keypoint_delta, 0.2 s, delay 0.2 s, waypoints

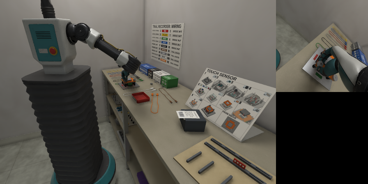R -124 452 1286, 0 100 0, -52 0 85, 17, tips 15 30 124, 24 62 125, 6 63 125, -10 42 56, -22 42 51. Base. Camera 534, 0 41 91, 100 1 0

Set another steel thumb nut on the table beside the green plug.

R501500500499500521500500481t501513496i498492497m500494498r500500500l500500500 B500500500
